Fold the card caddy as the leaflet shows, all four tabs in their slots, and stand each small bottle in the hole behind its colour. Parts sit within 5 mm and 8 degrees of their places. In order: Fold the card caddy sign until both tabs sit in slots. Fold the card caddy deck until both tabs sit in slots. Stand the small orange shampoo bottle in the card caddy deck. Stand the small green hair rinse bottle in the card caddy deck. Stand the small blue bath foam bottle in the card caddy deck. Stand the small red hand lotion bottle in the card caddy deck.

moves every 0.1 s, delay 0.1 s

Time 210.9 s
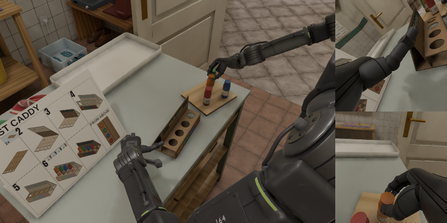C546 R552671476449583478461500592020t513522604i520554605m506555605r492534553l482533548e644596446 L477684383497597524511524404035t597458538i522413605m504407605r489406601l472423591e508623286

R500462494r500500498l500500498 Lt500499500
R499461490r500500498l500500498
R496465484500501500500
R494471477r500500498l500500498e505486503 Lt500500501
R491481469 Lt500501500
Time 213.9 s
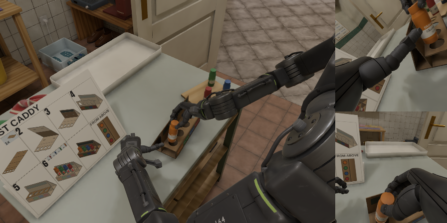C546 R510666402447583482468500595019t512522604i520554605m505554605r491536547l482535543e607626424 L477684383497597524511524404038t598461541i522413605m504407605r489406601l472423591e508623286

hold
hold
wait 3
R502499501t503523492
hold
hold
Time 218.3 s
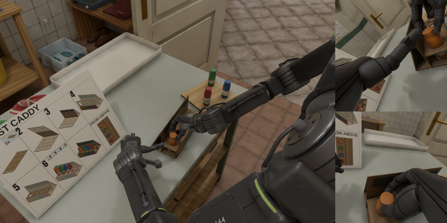C546 R509681401457589486468499595022t513520605i521555606m506554605r491536547l482535543e602628418 L477684383497597524511524404038t598461541i522413605m504407605r489406601l472423591e508623286

Rt500499500i500502500m500503500
Rt500498500i500503500m500503500
R501500500t500492500i499509500m500509500r500499503l500499503
Ri499509500m500509500
Rt499496500r500499506l501498505
Rr500499504l500500503
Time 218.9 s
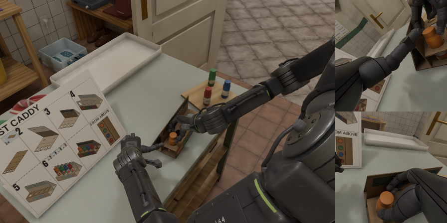C546 R509682401458590486468499595040t513513605i520565606m506564605r491535550l481534545e602628418 L477684383497597524511524404038t598461541i522413605m504407605r489406601l472423591e508623286

Rr500500503l500500502
Rr500500502l500500501
hold
R502499499l500500501e498498502
R502497498r500500501
R503493497
R504487498r500499501l501499501
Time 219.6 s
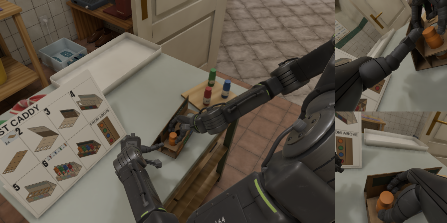C546 R510681401458590486468499595041t512513605i520566606m506566605r491534554l481534549e602628419 L477684383497597524511524404038t598461541i522413605m504407605r489406601l472423591e508623286

R505479500
R509474504
R514473509500500501500
R515478511e514492516
R512486509
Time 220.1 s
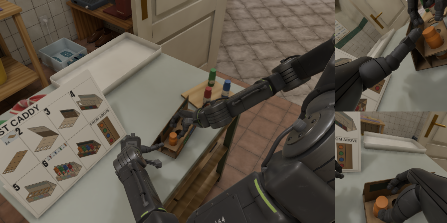C546 R512674402457589486468499595041t512513605i520566606m506566605r491533556l482533550e604627421 L477684383497597524511524404038t598461541i522413605m504407605r489406601l472423591e508623286

R506494504500500501500
hold
hold
hold
R501499500
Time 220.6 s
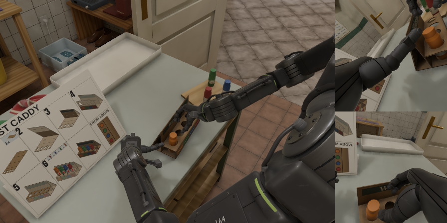C546 R514670404456589486468499595041t512513605i520566606m506566605r491533556l482533550e607625424 L477684383497597524511524404038t598461541i522413605m504407605r489406601l472423591e508623286

R503498502
R510494509499500501500
R519490518
R526489528499500502500e529486523
R530491536
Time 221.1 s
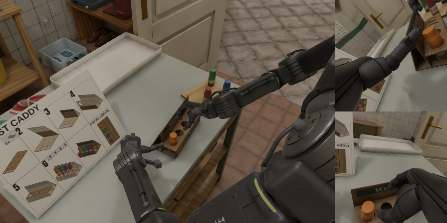C546 R518669407456589486468500595041t512513605i520566606m506566605r491533556l482533550e610624426 L477684383497597524511524404038t598461541i522413605m504407605r489406601l472423591e508623286

R531494541499500502500
R532496543499500502500
R532498544499500502500e538473523
R533498545500500502500
R533497546500500502500
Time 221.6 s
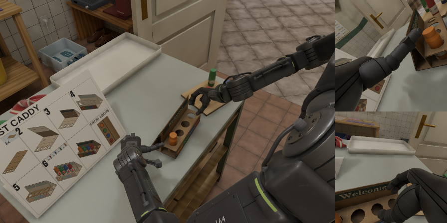C546 R530667424453587485468500595041t512513605i520566606m506566605r491533556l482533550e625616436 L477684383497597524511524404038t598461541i522413605m504407605r489406601l472423591e508623286

R534496547500500502500
R533497548499501502500e533467516
R531499548
R527500550499500502500
R524501552
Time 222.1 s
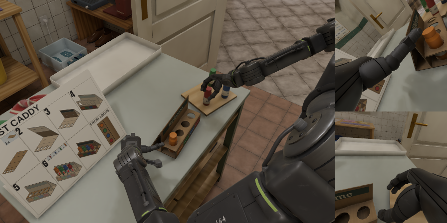C546 R543666443451586484469500595041t512513605i520566606m506566605r491533556l482533550e639603443 L477684383497597524511524404038t598461541i522413605m504407605r489406601l472423591e508623286

R523502553500500502500
R522502552
R521503552
R519503551500500501500e504484505
R518502550
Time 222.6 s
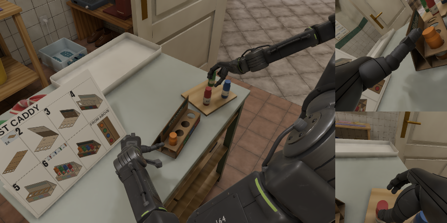C546 R551667464449585483469500595041t512513605i520566606m506566605r491533556l482533550e646594446 L477684383497597524511524404038t598461541i522413605m504407605r489406601l472423591e508623286

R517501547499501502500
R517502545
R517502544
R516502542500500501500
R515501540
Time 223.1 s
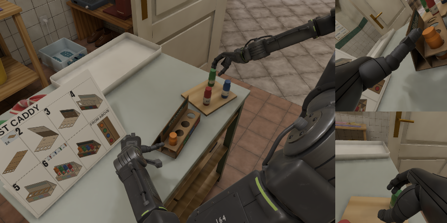C546 R558669483448583482469501595041t512513605i520566606m506566605r491533556l482533550e646590447 L477684383497597524511524404038t598461541i522413605m504407605r489406601l472423591e508623286

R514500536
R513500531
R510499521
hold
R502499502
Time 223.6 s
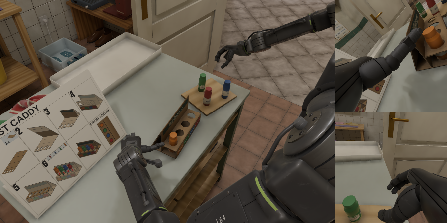C546 R563669496447583482468501595041t512513605i520566606m506566605r491533556l482533550e643588449 L477684383497597524511524404038t598461541i522413605m504407605r489406601l472423591e508623286

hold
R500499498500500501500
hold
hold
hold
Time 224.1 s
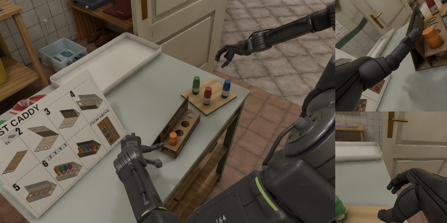C546 R563669497447583482469500595041t512513605i520566606m506566605r491533556l482533550e643588449 L477684383497597524511524404038t598461541i522413605m504407605r489406601l472423591e508623286

R495500495500501500500
R489501491500502500500
R483502485500503500500
R479502482501504500500
R477502480501504500500e492513498
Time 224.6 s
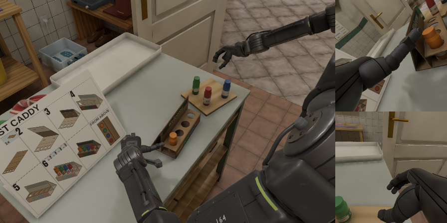C546 R560670494446583483471500596041t512513605i520566606m506566605r491533556l482533550e643589449 L477684383497597524511524404038t598461541i522413605m504407605r489406601l472423591e508623286

R475501480501504500500
R474501480500504500500
R473502480500504500500
R475503480500504500500
R476502480500504500500
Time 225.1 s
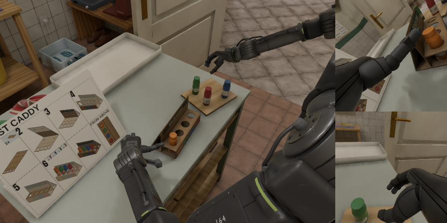C546 R549671487446583487476500597041t512513605i520566606m506566605r491533556l482533550e639595448 L477684383497597524511524404038t598461541i522413605m504407605r489406601l472423591e508623286

R479502482500504500500
R482501485
R488501489
R494500494500501500500
hold
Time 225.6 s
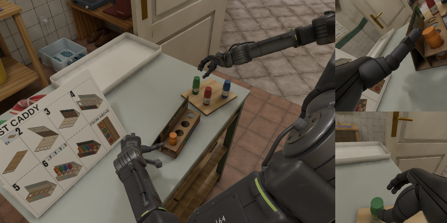C546 R542672481445583489480500598041t512513605i520566606m506566605r491533556l482533550e635600447 L477684383497597524511524404038t598461541i522413605m504407605r489406601l472423591e508623286

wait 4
R500499498
hold
hold
R500499498
hold
hold
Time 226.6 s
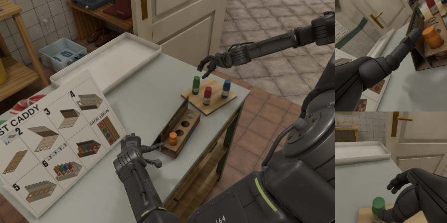C546 R541672481445583489481500598041t512513605i520566606m506566605r491533556l482533550e634600446 L477684383497597524511524404038t598461541i522413605m504407605r489406601l472423591e508623286

hold
R498503498
R496507498
R493512498
R491514498
R490515498
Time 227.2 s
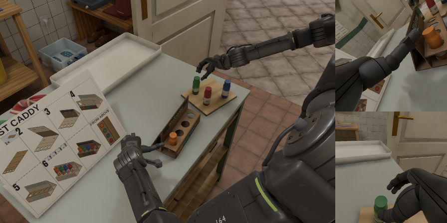C546 R540674481445583489481500598041t512513605i520566606m506566605r491533556l482533550e633602446 L477684383497597524511524404038t598461541i522413605m504407605r489406601l472423591e508623286

R491514498
hold
R497504498
hold
hold
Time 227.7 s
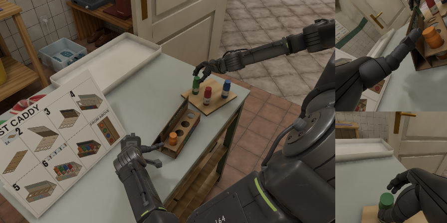C546 R537679480445583489481500598041t512513605i520566606m506566605r491533556l482533550e629606444 L477684383497597524511524404038t598461541i522413605m504407605r489406601l472423591e508623286

hold
Rt500503500i500497500m500497500
Rt500505500i500495500m500495500
R501499499t500505500i500494500
Rt500505500i500494500m500495500
Rt500504500i500494500m500495500
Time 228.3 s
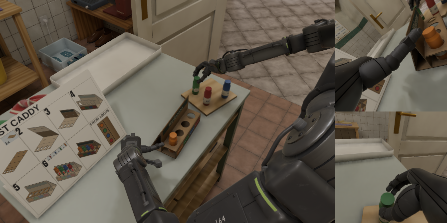C546 R537679480445583489481500598031t513517605i520561606m506561605r491533556l482533550e628606444 L477684383497597524511524404038t598461541i522413605m504407605r489406601l472423591e508623286

Rt500505500i500494500m500495500
Rt500505500i500494500m500495500
Rt500500499m500495500
Rt500505499i500496499m500499500
Rt501515496i499493498m499496498r500501498l500500499
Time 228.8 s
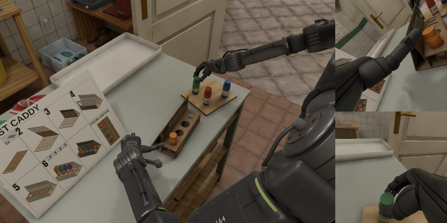C546 R537679480445583489481500598023t512519605i520554606m506555606r491533556l482533550e629606444 L477684383497597524511524404038t598461541i522413605m504407605r489406601l472423591e508623286

Rt502524492i499490496m499492496r500500497l500500498
Rt503526491i498488495m499490495l501500498
Ri498487496m500489496r500500498l501500498
Rt503524492i498487496r500500498l501500498
Rr500500498l500500498
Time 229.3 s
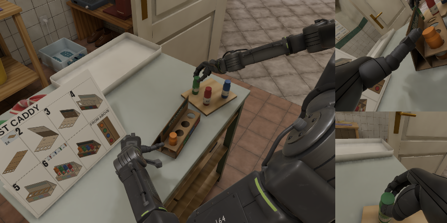C546 R537679480445583489481500598020t512522604i520554606m505555605r492534552l483533547e628606444 L477684383497597524511524404038t598461541i522413605m504407605r489406601l472423591e508623286

R501495499r500500498l500500498
R501488499
R501480498t504524492m499489495r500500498l500501498
R501474496
R499473491
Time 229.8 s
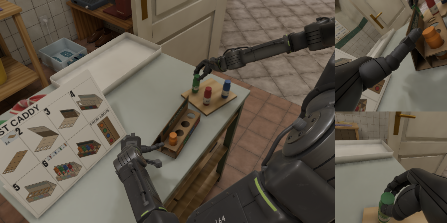C546 R537675480445583489481500598020t512522604i521554606m506555605r492534549l482533544e630604445 L477684383497597524511524404038t598461541i522413605m504407605r489406601l472423591e508623286

R496475482i497486495r500501499l500501499e505489506
R494480474500499501500
R493484468
R494488464500498500500
R496491461r500501499
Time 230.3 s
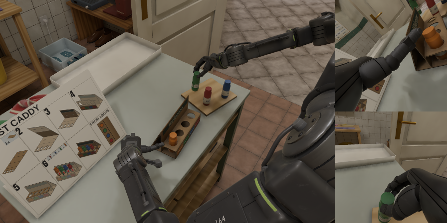C546 R535667472445583489480500598020t513522604i520554606m506555605r492534548l482535543e633601447 L477684383497597524511524404038t598461541i522413605m504407605r489406601l472423591e508623286

R499494459
R501496458500499500500
R503498456
R504499455500498500500e502507495
R503500455
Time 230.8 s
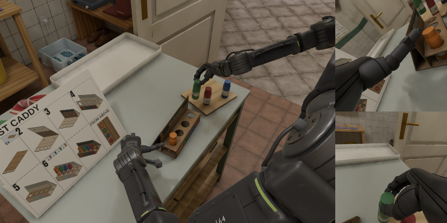C546 R535665456446583488479500598020t513522604i520554606m506555605r492535547l482535543e634603445 L477684383497597524511524404038t598461541i522413605m504407605r489406601l472423591e508623286

R500500456
R494501457
R487501458500499501500
R483501460
R481501461500498500500e478519489
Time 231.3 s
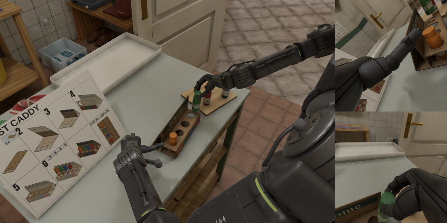C546 R533665439445583488477500597020t513522604i520554606m506554605r492535547l482535543e633608441 L477684383497597524511524404038t598461541i522413605m504407605r489406601l472423591e508623286

R480501463
R479501465
R479501467
R480501470
R480501471e475514487
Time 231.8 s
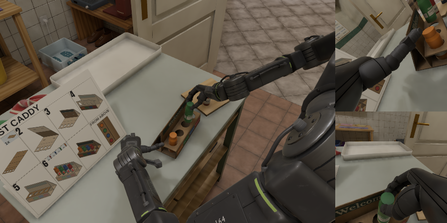C546 R524666425446583487476500597020t513522604i520554606m506554605r492535547l482535543e624616436 L477684383497597524511524404038t598461541i522413605m504407605r489406601l472423591e508623286

R481501472
R482501473
R483500475500499501500
R487500480
R493500488
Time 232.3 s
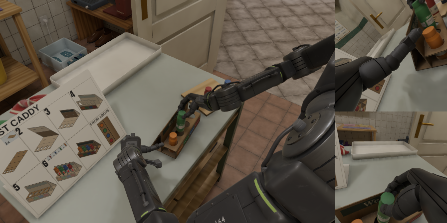C546 R516667414446583486476500597020t513522604i520554606m506554605r492535547l482535543e614622430 L477684383497597524511524404038t598461541i522413605m504407605r489406601l472423591e508623286

hold
hold
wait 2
R501499499
R502500500501500498500
R503502501502500495500
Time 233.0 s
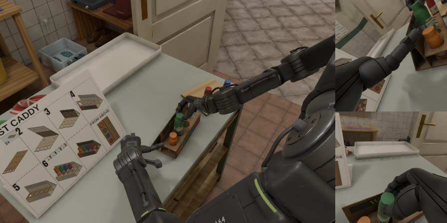C546 R515667412445583486475500597020t513522604i520554606m506554605r492535547l482535543e612623429 L477684383497597524511524404038t598461541i522413605m504407605r489406601l472423591e508623286

R503504502502500494500
R503505501502500496500
R502506500
R502506500
R501506500
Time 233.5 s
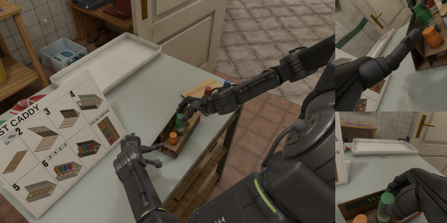C546 R516669413450586488475499597020t513522604i520554606m506554605r492535547l482535543e611623428 L477684383497597524511524404038t598461541i522413605m504407605r489406601l472423591e508623286

R502506500e498499500
R502505500
hold
hold
hold
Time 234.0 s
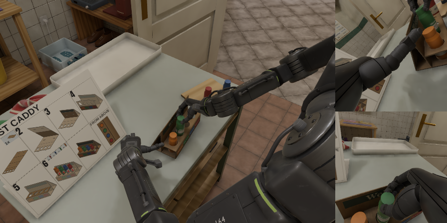C546 R516671413450586488475499597020t513522604i520554606m506554605r492535547l482535543e611623428 L477684383497597524511524404038t598461541i522413605m504407605r489406601l472423591e508623286

hold
R500502499
R500505499
R499509499t502524492m499490496r499501499
R500511499
R500513499
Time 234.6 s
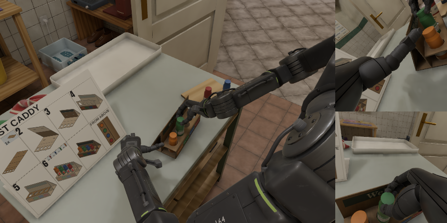C546 R516673413450586488475499597020t513522604i520554606m505554605r491536547l482535543e611624427 L477684383497597524511524404038t598461541i522413605m504407605r489406601l472423591e508623286

R501514499
R501514499
R501513500
R501511500
R501509500
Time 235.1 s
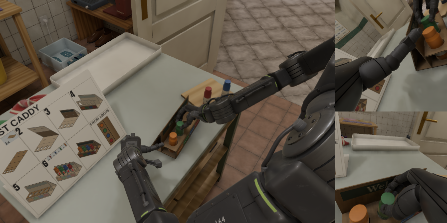C546 R515679413450586488475499597020t513522604i520554606m505554605r491536547l482535543e610625425 L477684383497597524511524404038t598461541i522413605m504407605r489406601l472423591e508623286

R501506500
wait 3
Rt501512497i499493498m500495498
R501501500t499500500i500499500m500499500
Rt500499500i500501500m500501500
Rt500499500i500502500m500502500
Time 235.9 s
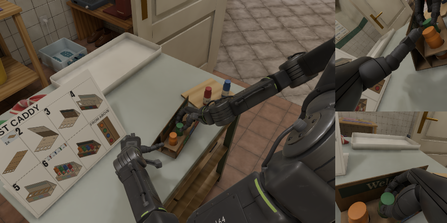C546 R515681413450586488475499597022t512520605i520554606m505555605r491536547l482535543e610626424 L477684383497597524511524404038t598461541i522413605m504407605r489406601l472423591e508623286

Rt500499500i500502500m500502500
Rt500498500i500503500m500503500
Rt500493499i500509499m500508500r500499503l500500502
Rt500493499i500509499m500508500l500499503
Rt500495500m500506500r500499506l501498503
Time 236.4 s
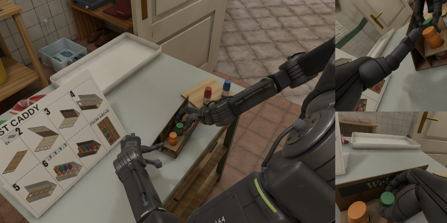C546 R515682413450586488475499597034t513515604i520562605m505562605r491535548l482534544e610626424 L477684383497597524511524404038t598461541i522413605m504407605r489406601l472423591e508623286

Rl501499504
hold
Rr500500502l500500502
R501500499l500500502
Ri499501500
R502498498i499501501r500499501
R503494498
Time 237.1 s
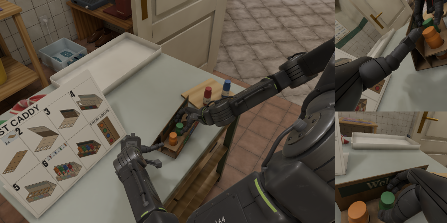C546 R515682413450586488475499597041t512512604i520566605m505566605r491535554l482533550e610626424 L477684383497597524511524404038t598461541i522413605m504407605r489406601l472423591e508623286

R504487498e500496506
R504479499
R507475502500501500500
R512474507
R513479509500502501500
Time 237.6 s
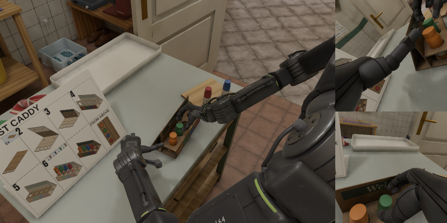C546 R517676412450586488475499597042t512512604i519567606m505566605r491534555l482533550e611625426 L477684383497597524511524404038t598461541i522413605m504407605r489406601l472423591e508623286

R510486507
hold
R502498501500500500500
hold
hold
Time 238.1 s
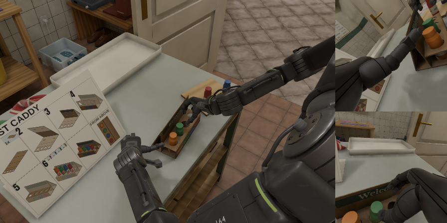C546 R520671415449586489477499597042t512512604i519567606m505566605r491534555l482533550e615623429 L477684383497597524511524404038t598461541i522413605m504407605r489406601l472423591e508623286

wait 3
R502500500
hold
hold
R501499500
hold
hold
R510493507500501500500
R520489516499503501500e518489513
R529489525
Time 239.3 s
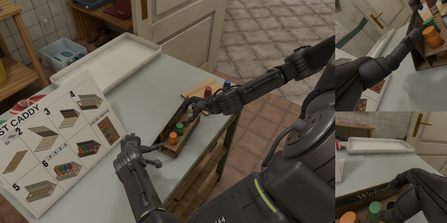C546 R521670416450586489477499597042t512512604i519567606m505566605r491534555l482533550e615623429 L477684383497597524511524404038t598461541i522413605m504407605r489406601l472423591e508623286

R534493530500504501500
R536497533500503501500
R537498535500503501500e535477517
R537498535500503501500
R537498535500503501500
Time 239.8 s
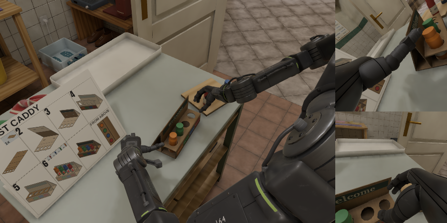C546 R535668428448585491482499598042t512512604i519567606m505566605r491534555l482533550e628616436 L477684383497597524511524404038t598461541i522413605m504407605r489406601l472423591e508623286

R537498536500503501500
R538498537500503501500
R538500538500503501500e529469511
R537502539500504501500
R536504539
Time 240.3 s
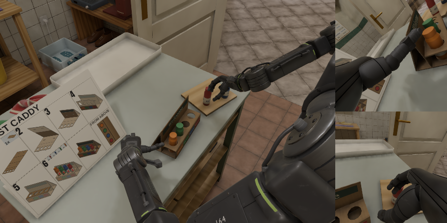C546 R549668443446584493486499599042t512512604i519567606m505566605r491534555l482533550e642604441 L477684383497597524511524404038t598461541i522413605m504407605r489406601l472423591e508623286

R534504539499503500500
R534504538499503500500
R533504536500503501500
R531504534500503501500
R528504533500503501500
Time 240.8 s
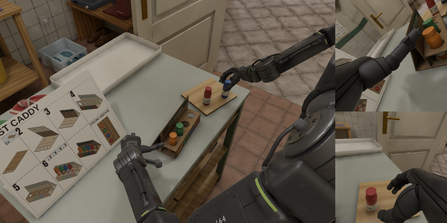C546 R563670459445583494490500599042t512512604i519567606m505566605r491534555l482533550e651593444 L477684383497597524511524404038t598461541i522413605m504407605r489406601l472423591e508623286

R526504532500503500500
R525504530500503500500
R524503527
R521502523500502501500
R515501515
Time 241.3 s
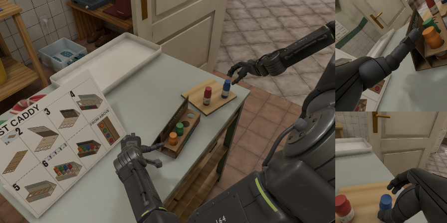C546 R573671472444583496493500600042t512512604i519567606m505566605r491534555l482533550e655587444 L477684383497597524511524404038t598461541i522413605m504407605r489406601l472423591e508623286

R508500507
R503499502
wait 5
R500499498
hold
hold
R497503498
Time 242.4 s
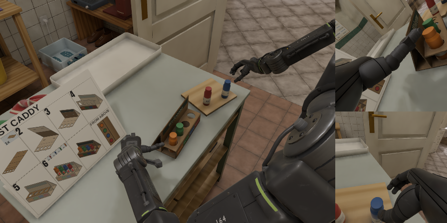C546 R576672475444583496494500600042t512512604i519567606m505566605r491534555l482533550e656586444 L477684383497597524511524404038t598461541i522413605m504407605r489406601l472423591e508623286

R493508498e492509501
R490513497
R488515497
R489515497
R490513497
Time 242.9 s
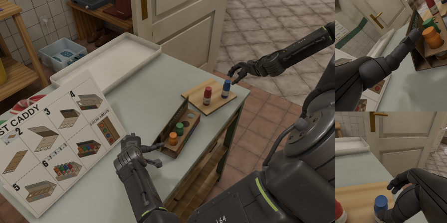C546 R573675474444583496494500600042t512512604i519567606m505566605r491534555l482533550e654589444 L477684383497597524511524404038t598461541i522413605m504407605r489406601l472423591e508623286

R494508498
R497504498
hold
hold
R500499499
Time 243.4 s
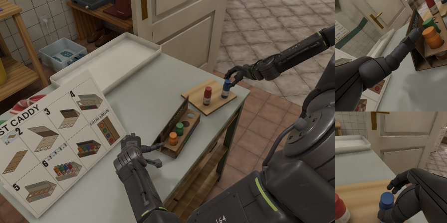C546 R570679474444583496494500600042t512512604i519567606m505566605r491534555l482533550e651593443 L477684383497597524511524404038t598461541i522413605m504407605r489406601l472423591e508623286

hold
Rt500505500i501495499m500496500
hold
Rt500505500i500494500m500496500
Rt500504500i500496500m500496500
Rt500504500i500495500m500496500
Rt500504500i500495500m500496500
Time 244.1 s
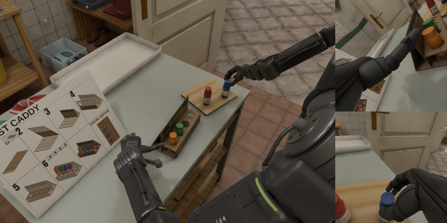C546 R570679474444583496494500600030t513518605i520560605m505561605r491534555l482533550e651593443 L477684383497597524511524404038t598461541i522413605m504407605r489406601l472423591e508623286

Rt500504500i500495500m500496500
Rt500505500i500495500m501496500
Rt500500499i499500500m501496500
Rt501509498i499496499m500497499l500500499
Rt502518494i499491497m499494497r500500498l500500498
